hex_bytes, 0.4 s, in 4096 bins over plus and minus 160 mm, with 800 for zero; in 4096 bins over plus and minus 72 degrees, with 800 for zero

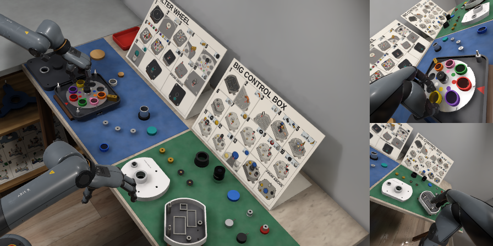R -115 1107 811, 0 100 0, 94 0 35, 96, tips 17 -13 122, 29 106 123, 6 107 125, -18 107 121. L -285 1269 1440, 0 100 0, -100 0 4, 14, tips 16 -25 124, 25 -66 125, 6 -45 64, -14 -43 56. Base. Camera 2180, 6 71 70, 100 -8 0

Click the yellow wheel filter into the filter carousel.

800800800800800800000800800800800800800800800800800800800808805821800800800FFF81280680A800800800800800800800800800800800800
